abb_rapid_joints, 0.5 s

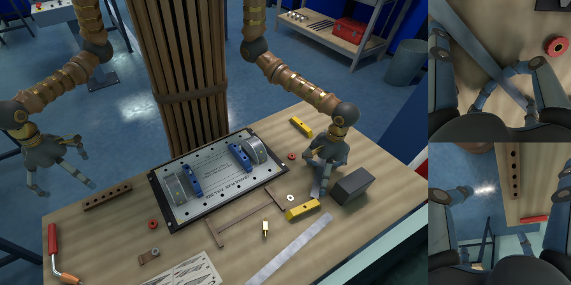R joints -21 -26 52 116 21 -99 15, 300 -520 151, 0 0 -100, 76 -64 0, 149, tips 0 -84 179, 144 0 159, 0 85 179, -146 0 158. L joints 2 -6 24 90 3 -84 35, 433 439 6, 0 0 -100, -48 -88 0, 25, tips 0 23 163, 133 -1 169, 0 -22 163, -132 1 169. Torso joints 693. Base. Camera 885 -69 813, -65 11 -75, 23 97 -6
T_ROB_R: MoveAbsJ [-20.5,-26.1,51.8,116.4,20.7,-98.7,15.2], vmax, fine, tool0;
T_ROB_R: g_MoveTo 149.5;
T_ROB_R: Set_thumb [0.0,-84.4,179.0];
T_ROB_R: Set_index [144.1,-0.1,159.3];
T_ROB_R: Set_middle [-0.2,84.6,179.2];
T_ROB_R: Set_ring [-145.6,0.1,157.6];
T_ROB_L: MoveAbsJ [2.4,-6.2,24.0,89.7,2.7,-84.2,35.0], vmax, fine, tool0;
T_ROB_L: g_MoveTo 25.4;
T_ROB_L: Set_thumb [0.0,22.6,163.0];
T_ROB_L: Set_index [132.6,-0.9,168.6];
T_ROB_L: Set_middle [-0.4,-22.4,162.8];
T_ROB_L: Set_ring [-132.3,0.7,168.8];
Set_torso [693.4];
Set_base [0.0,0.0,0.0];

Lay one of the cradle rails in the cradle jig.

T_ROB_R: g_MoveTo 149.7;
T_ROB_R: Set_thumb [0.0,-84.0,179.0];
T_ROB_R: Set_index [146.6,-0.1,157.2];
T_ROB_R: Set_middle [-0.2,85.0,179.2];
T_ROB_R: Set_ring [-144.9,0.1,158.4];
T_ROB_L: MoveAbsJ [2.4,-6.3,23.9,90.6,2.7,-85.0,35.2], vmax, fine, tool0;
T_ROB_L: g_MoveTo 10.5;
T_ROB_L: Set_thumb [0.0,7.7,151.5];
T_ROB_L: Set_index [129.5,-0.1,170.8];
T_ROB_L: Set_middle [-0.7,-0.4,146.1];
T_ROB_L: Set_ring [-129.9,0.3,170.7];
Set_base [0.1,0.0,0.0];
